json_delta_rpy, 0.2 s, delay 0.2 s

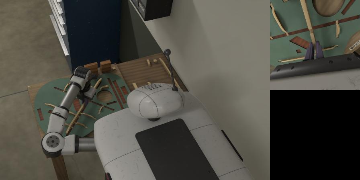R 617 129 48, 0 0 -100, -72 -70 0, 8. Base. Camera -342 364 1404, 54 -30 -78, -40 -91 7

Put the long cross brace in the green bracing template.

{"arm": {"position": {"x": 0.2, "y": 0.2, "z": -4.2}, "grip": 0.00}}
